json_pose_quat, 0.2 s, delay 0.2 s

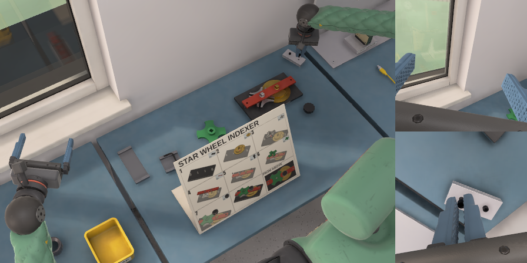R 847 -498 73, 1 -1 -100, 59 81 0, 9. L 660 533 537, 82 -57 -7, -57 -81 -10, 110. Base. Camera -133 554 1647, 47 -27 -84, -52 -85 -1
{"right": {"position": [0.847, -0.498, 0.073], "rotation": [0.004, 0.309, 0.951, -0.002], "gripper": 0.009}, "left": {"position": [0.660, 0.533, 0.537], "rotation": [0.171, 0.686, -0.253, 0.660], "gripper": 0.110}, "base": [0.000, 0.000, 0.000]}

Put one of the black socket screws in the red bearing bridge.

{"right": {"position": [0.812, -0.453, 0.091], "rotation": [0.004, 0.066, 0.998, -0.003], "gripper": 0.000}, "left": {"position": [0.661, 0.534, 0.537], "rotation": [0.170, 0.687, -0.253, 0.660]}}
